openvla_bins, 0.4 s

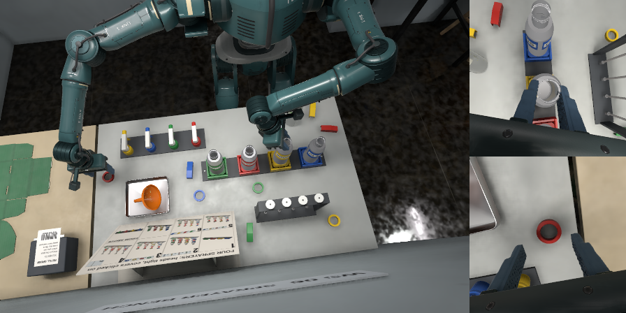R -486 58 1004, 1 34 94, -99 13 -3, 64. L 165 -45 892, 49 37 79, -15 93 -34, 26. Base. Camera 1021, -1 -34 -94

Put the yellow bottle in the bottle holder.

128 128 128 128 128 128 147 128 130 135 128 128 128 41 128 128 128
